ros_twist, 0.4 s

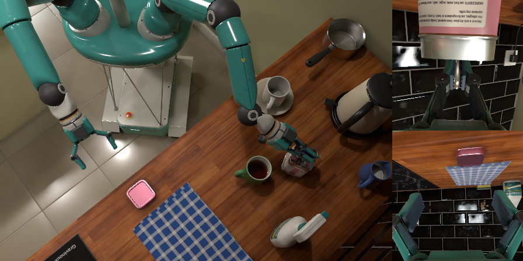R 656 47 133, 58 49 -65, -64 77 1, 96. L 599 677 133, 38 85 -38, -91 41 0, 7. Camera 888 349 1139, -32 -2 -95, -8 100 1

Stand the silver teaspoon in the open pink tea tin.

right_twist: {linear: {x: 0.000, y: 0.000, z: 0.000}, angular: {x: 0.00, y: 0.00, z: 0.00}}
right_gripper: {position: 0.096}
left_twist: {linear: {x: 0.000, y: 0.001, z: -0.019}, angular: {x: 0.00, y: 0.00, z: 0.00}}
left_gripper: {position: 0.000}
